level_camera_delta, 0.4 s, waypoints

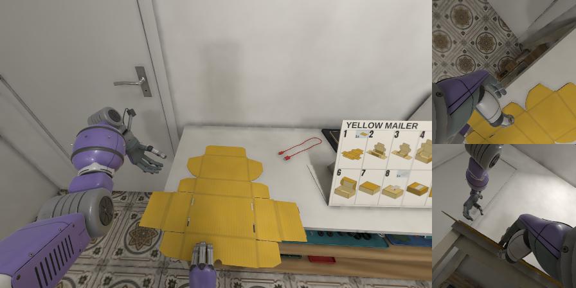R -47 550 150, -5 47 88, -3 -88 47, 8, tips 15 34 124, 21 56 126, 4 57 125, -13 55 121. L -208 461 421, 89 44 -14, 43 -90 -9, 50, tips 15 -14 124, 21 -80 126, 4 -80 125, -13 -80 122. Base. Camera 1314, 0 66 75, 100 0 0

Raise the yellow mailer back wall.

R500500500500500500492t505541478i498477487m501486494r501492497 L500500500500500500499t500500500i500500500r500500500 B500500500
